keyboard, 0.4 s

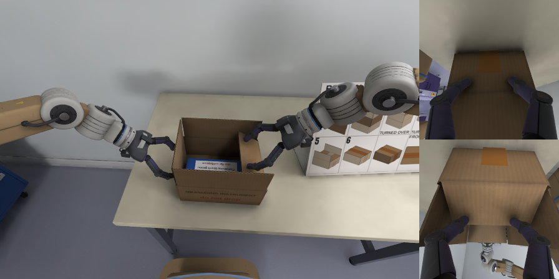R 111 417 307, -70 71 1, -3 -1 -100, 76, tips 0 -46 146, 0 47 146. L -105 482 312, 70 71 -2, 3 0 100, 70, tips 0 45 146, 0 -42 146. Base. Head 0 50. Camera 567, 0 77 64, 100 0 0

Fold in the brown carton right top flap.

R> a8 f33 x4 index 0 -2 0 L> a1 x1 thumb 0 -1 -1
